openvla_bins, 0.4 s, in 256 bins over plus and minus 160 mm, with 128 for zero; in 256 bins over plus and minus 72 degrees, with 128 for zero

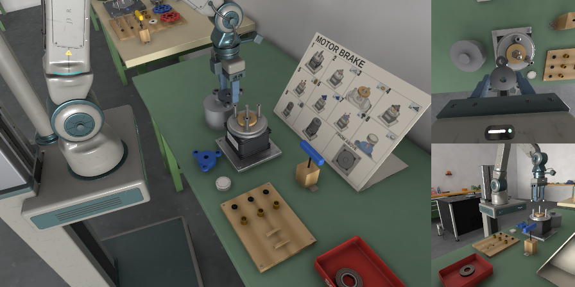R 39 -148 899, 8 71 70, 43 61 -67, 59. Base. Camera 737, -8 -71 -70

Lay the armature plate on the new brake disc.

165 145 125 128 128 128 114 128 128 128
